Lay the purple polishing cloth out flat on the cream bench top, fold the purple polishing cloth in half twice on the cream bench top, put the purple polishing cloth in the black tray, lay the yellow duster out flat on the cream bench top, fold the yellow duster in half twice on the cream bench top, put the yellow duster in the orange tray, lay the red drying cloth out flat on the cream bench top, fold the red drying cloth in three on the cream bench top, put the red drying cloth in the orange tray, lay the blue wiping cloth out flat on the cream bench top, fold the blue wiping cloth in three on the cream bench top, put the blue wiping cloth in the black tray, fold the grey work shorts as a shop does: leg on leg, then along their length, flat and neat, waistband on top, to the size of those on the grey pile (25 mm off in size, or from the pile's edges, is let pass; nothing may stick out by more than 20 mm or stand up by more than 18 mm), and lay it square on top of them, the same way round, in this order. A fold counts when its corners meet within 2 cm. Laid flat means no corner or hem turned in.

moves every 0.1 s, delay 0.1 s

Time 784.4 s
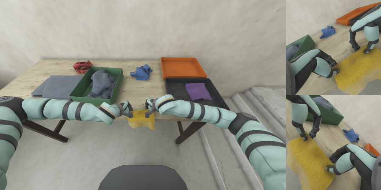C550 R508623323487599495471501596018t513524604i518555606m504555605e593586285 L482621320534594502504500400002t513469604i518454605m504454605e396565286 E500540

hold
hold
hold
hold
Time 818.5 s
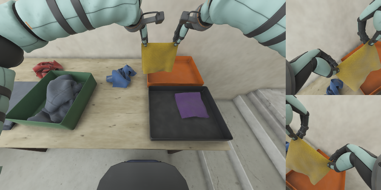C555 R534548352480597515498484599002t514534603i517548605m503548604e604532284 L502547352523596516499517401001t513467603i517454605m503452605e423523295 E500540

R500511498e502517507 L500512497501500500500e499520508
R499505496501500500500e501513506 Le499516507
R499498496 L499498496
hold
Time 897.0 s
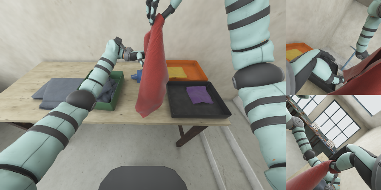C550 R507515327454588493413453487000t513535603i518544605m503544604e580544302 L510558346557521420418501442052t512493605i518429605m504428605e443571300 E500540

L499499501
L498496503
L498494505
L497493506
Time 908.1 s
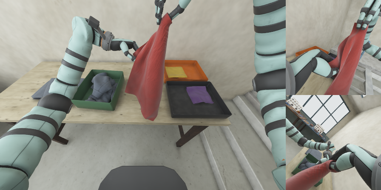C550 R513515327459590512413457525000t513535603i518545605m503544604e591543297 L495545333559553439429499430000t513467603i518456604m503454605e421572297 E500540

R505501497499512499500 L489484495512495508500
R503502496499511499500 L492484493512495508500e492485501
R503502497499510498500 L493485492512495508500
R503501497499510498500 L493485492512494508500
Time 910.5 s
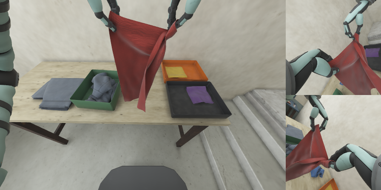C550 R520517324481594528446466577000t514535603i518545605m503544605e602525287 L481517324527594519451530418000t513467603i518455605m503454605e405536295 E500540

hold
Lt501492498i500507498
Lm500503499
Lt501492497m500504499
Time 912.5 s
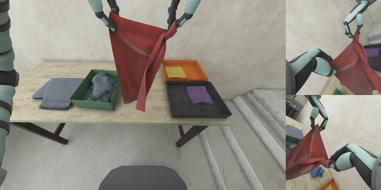C550 R520517324481594528446466577000t514535603i518545605m503544605e602525287 L481517324527594519451530418000t513467604i518456605m504455605e405536295 E500540

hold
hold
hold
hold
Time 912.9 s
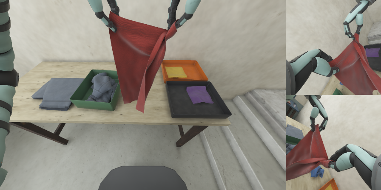C550 R520517324481594528446466577000t514535603i518545605m503544605e602525287 L481517324527594519451530418000t513467604i518456605m504455605e405536295 E500540

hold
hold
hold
R502504494498500498500 L501504494499500502500
R503508489496499497500 L502508489497500503500
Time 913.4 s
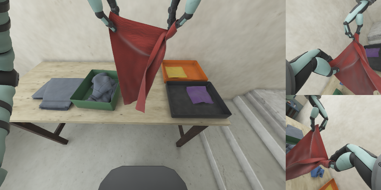C550 R520517324481594528446466577000t514535603i518545605m503544605e602525287 L481517324527594519451530418000t513467604i518456605m504455605e405536295 E500540

R504512483494499495500 L504512484495501505500
R505516479492499494500e504496495 L506515480493501506500
R506517477491498493500 L507516478492501507500
R507517478490498493500 L507517477492501507500
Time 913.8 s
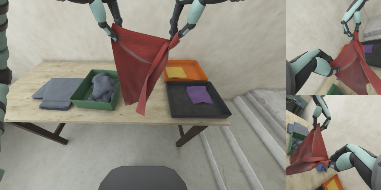C550 R522522317487597519442477578000t514535603i518545605m503544605e604524285 L483522318521597512449521417000t514467604i518456605m504455605e405532293 E500540

R507517477490499493500 L507517476492501507500e503489499
R506517478491499493500 L506518477492501507500
R504520482492498494500 L504520481493501506500
R502524487493499494500 L503523486494501505500
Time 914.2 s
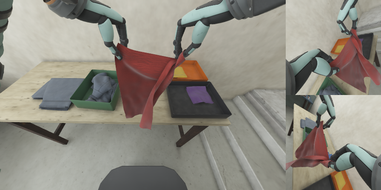C550 R525530307497600505439494579000t514535603i518545605m503544605e607521282 L486530308510599500447506416000t514466604i518455605m504455605e406528293 E500540

R500527492494500495500 L501526492494501503500
R499529495495500497500 L499529496495501503500e499516504
R499529496496500497500 L499531497496500503500
R500529496496500497500 L501531497496500503500
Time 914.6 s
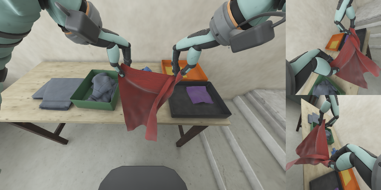C550 R525541303504600496438505578000t514535603i518545605m503544605e607523282 L487541304504600492446496416000t514466604i518455605m504455605e405530294 E500540

R500529496496500497500 L501530496496501502500
R501529498497500497500e499516506 L500529497496501502500e500521503
R501525505498500498500 L499525504
R500520514 L499520513
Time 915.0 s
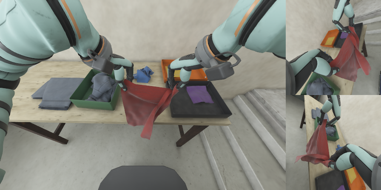C550 R525554302508599491439512578000t514535603i518545605m503544605e607529284 L487554303501599486445489417000t514466604i518455605m504455605e405538295 E500540

R501516520501500501500 L500517519501500500500
R501514524502500501500 L500514524502500499500
R501513525503500501500 L499513525503500498500e503525501
R500513526503500502500 L498513525503499498500
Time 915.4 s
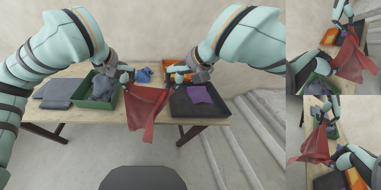C550 R526561310508599491438512578000t514535603i518545605m503544605e607537286 L487561311501599486445489417000t514466604i518455606m504455605e406547296 E500540

R500514526503500502500 L499514525503499499500
R501514526503501502500 L500514525503500499500
R501516524503501502500 L500516524504500498500e506526499
R501518523503500502500 L499518523504500498500
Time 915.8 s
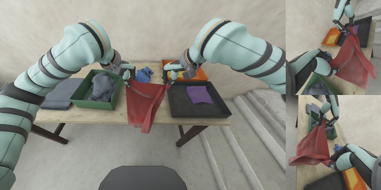C550 R526567322505600494438508578000t514535603i518545605m503544605e606545288 L487567322503599489445493416000t514466604i518455605m504455605e408557296 E500540

R500518523504500502500e495524503 L498518523504500498500
R500518523504500502500 L499517523
R500519523504500502500 L499518523503499499500
R501519523504500502500 L500518523504499498500
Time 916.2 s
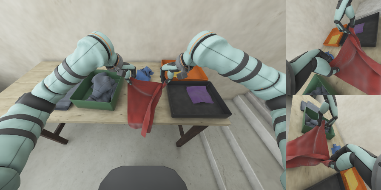C550 R525574333501600498438503578000t514535603i518545605m503544605e604554289 L487574333506600493445498416000t514466604i518455605m504455605e410567295 E500540

R501518522503501502500 L499517523504500498500e509521495
R501517521503501502500 L499517523504500498500
R501518521503500501500 L499519522504500498500
R501520521503500501500 L499520521
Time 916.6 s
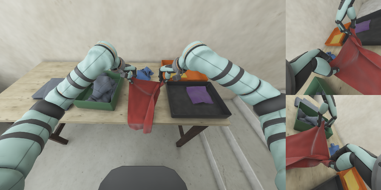C550 R525583343498600502438498579000t514535603i518545605m503544605e602562289 L487582344509600498446503416000t514466604i518455605m504455605e414576293 E500540

R501521521503500501500 L499521521502500499500
R502521521503500501500 L499521519503499499500
R501521520 L499520519503499499500
R501520519502501501500 L499520519
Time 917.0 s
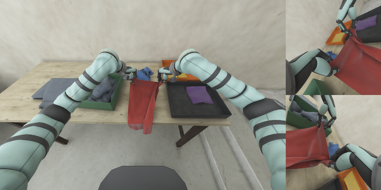C550 R526591352497600505438494578000t514535603i518545605m503544605e599569290 L487591353511599501446507416000t514466604i518455605m504455605e417582292 E500540

R501516516 L498516515
R501512512 L499512510502500499500
R501506506 L499506505
R501502501 L499502501
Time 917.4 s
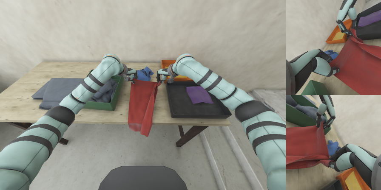C550 R526598360495600506438493578000t514535603i518545605m503544605e595573290 L487598360512599503446509416000t514466604i518455605m504455605e420584291 E500540

R501501499501500500500
hold
L499500500
R500500500
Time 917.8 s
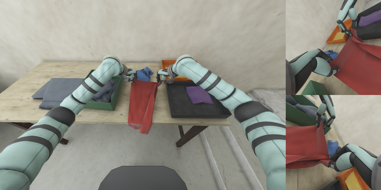C550 R526599360495600506438492578000t514535603i518545605m503544605e595573290 L487598361512599503446509416000t514466604i518455605m504455605e420585291 E500540

hold
hold
hold
hold
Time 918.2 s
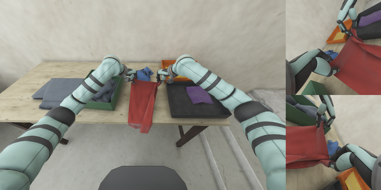C550 R526599360495600506438492578000t514535603i518545605m503544605e595573290 L487598361512599503446509416000t514466604i518455605m504455605e420585291 E500540

hold
hold
hold
hold
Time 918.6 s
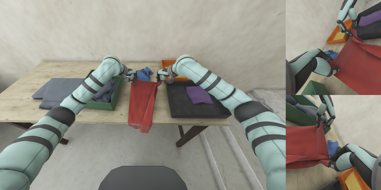C550 R526599360495600506438492578000t514535603i518545605m503544605e595573290 L487598361512599503446509416000t514466604i518455605m504455605e420585291 E500540

hold
hold
hold
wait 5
R500502502501500500500 L499503502
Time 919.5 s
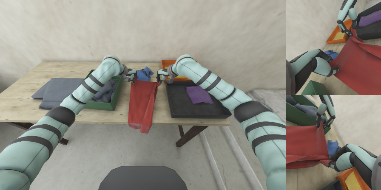C550 R526599360495600506438492578000t514535603i518545605m503544605e595573290 L487598361512599503446509416000t514466604i518455605m504455605e420585291 E500540

R500505506 L499506504
R499508509502501501500 L499508507501500499500
R499511511502501502500 L500510509502500499500
R499512512502500502500 L500511510502500499500
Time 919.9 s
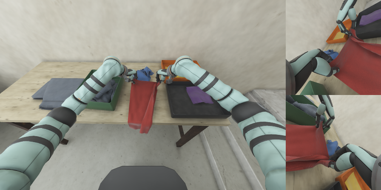C550 R525601363494599508439490578000t514535603i518545605m503544605e594575291 L487601363513599504446510416000t514467604i518455605m504455605e421585291 E500540

R499512512503500501500 L500511510502500499500
R498512511503500501500 L499511509502500499500
R498512510502500501500 L499511509502500499500
R499512510502501501500 L499512510502500499500
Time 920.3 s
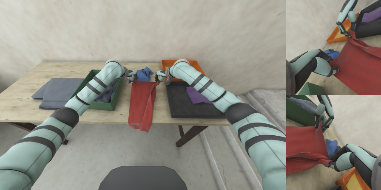C550 R525607369492599511439487578000t514535603i518545605m503544605e590578291 L487606368514599506446513417000t514467604i518455605m504455605e423587291 E500540

R499512510502501501500 L500513510502500499500
R500513510502500501500 L500514509502499499500
R500513509 L500514508
R501510507501500501500 L500511506501500500500
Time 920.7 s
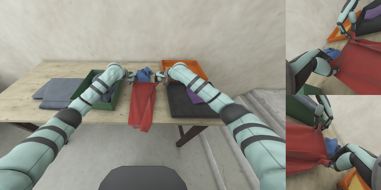C550 R524612374490599513439484578000t514535603i518545605m503544605e587580292 L487612373516598509447516417000t514467604i518456605m504455605e425588291 E500540

R500507504 L499507504
R500505501501500500500 L500504501501500500500
hold
hold
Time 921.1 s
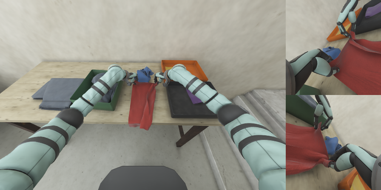C550 R524615376490599514439483577000t514535603i518545605m503544605e585581292 L487614375516598510447517417000t514467604i518456605m504455605e427588291 E500540

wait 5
R500500499
hold
hold
hold
R501503502501500501500 L499504503502500499500
R501506505502500501500 L498507506503500498500
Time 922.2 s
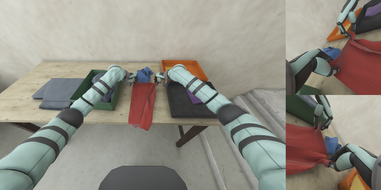C550 R525615376490598514439482577000t514535603i518545605m503544605e585581292 L487615375516598510447517417000t514467604i518456605m504455605e427588291 E500540

R501508505503501502500 L498508507503500498500
R501508505503500502500 L499509507503500498500
R501507505502500502500 L499508507503500498500
R501506504502500501500 L499507507503500498500
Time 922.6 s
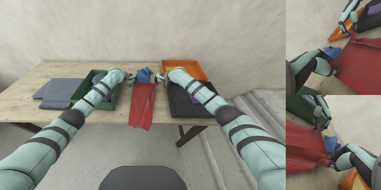C550 R525618379487598517440478577000t514535603i518545605m503544605e583583291 L486618378519597514448522418000t514467604i518456605m504455605e428589291 E500540

R501504502 L499505504
R500502500501500500500
hold
hold
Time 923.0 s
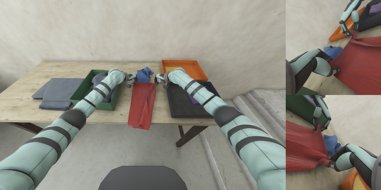C550 R525620380486597519440476576000t514535603i518545605m503544605e582584291 L486620380521596516448525418000t514467604i518456605m504455605e429589291 E500540

hold
Rt500505498i500496498m500500499 Lt500494497i500505498m500501499
Rt499493501i500507500m500509501 Lt499505500i500494500m500492501
Rt499480502i500518501m500516501 Lt499518501i500481501m500484501
Rt499476501i500521500m500518501 Lt499522501i500478500m500480500
Rm500515500 Lm500485499
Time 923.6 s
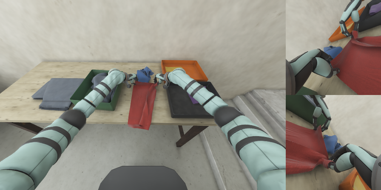C550 R525620380486597519440476576011t513529604i518552606m503552605e583584291 L486620380521597516448525418011t513472604i518449606m504448606e429589291 E500540

hold
Lm500497500
hold
hold
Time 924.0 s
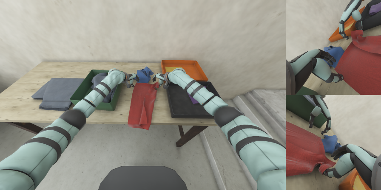C550 R525620380486597519440476576043t513512604i518568605m503567605e583584291 L486620380521597516448525418043t513489605i518433605m504433605e429589291 E500540

hold
hold
hold
hold
